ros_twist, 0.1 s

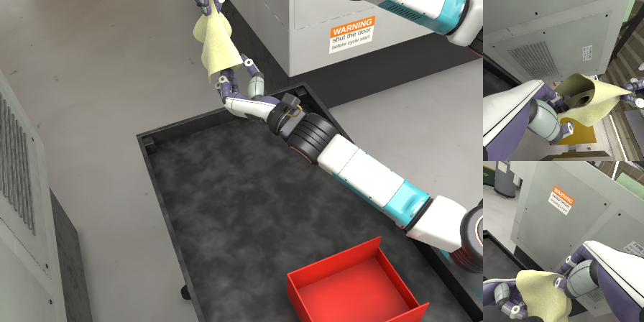R 668 -273 1290, 9 15 -98, 97 19 11, 0, tips 17 38 123, 22 55 121, 3 50 124, -13 48 120, -28 50 106. L 637 -266 1161, -16 -91 38, -90 30 32, 20, tips 15 -30 122, 21 -65 123, 4 -66 123, -13 -65 120, -28 -67 108. Camera 853 438 1698, -19 -64 -74, -93 36 -8

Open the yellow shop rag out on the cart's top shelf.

right_twist: {linear: {x: 0.000, y: 0.000, z: 0.000}, angular: {x: 0.00, y: 0.00, z: 0.00}}
right_gripper: {position: 0.000}
right_thumb: {thumb_x: 0.000, thumb_y: 0.000, thumb_z: 0.000}
right_index: {index_x: 0.000, index_y: 0.000, index_z: 0.000}
right_middle: {middle_x: 0.000, middle_y: 0.000, middle_z: 0.000}
right_ring: {ring_x: 0.000, ring_y: 0.000, ring_z: 0.000}
right_little: {little_x: 0.000, little_y: 0.000, little_z: 0.000}
left_twist: {linear: {x: 0.000, y: 0.000, z: 0.000}, angular: {x: 0.00, y: 0.00, z: 0.00}}
left_gripper: {position: 0.010}
left_thumb: {thumb_x: 0.000, thumb_y: -0.020, thumb_z: 0.000}
left_index: {index_x: 0.000, index_y: 0.015, index_z: 0.000}
left_middle: {middle_x: 0.000, middle_y: 0.018, middle_z: 0.000}
left_ring: {ring_x: 0.000, ring_y: 0.015, ring_z: 0.000}
left_little: {little_x: -0.004, little_y: 0.017, little_z: 0.000}
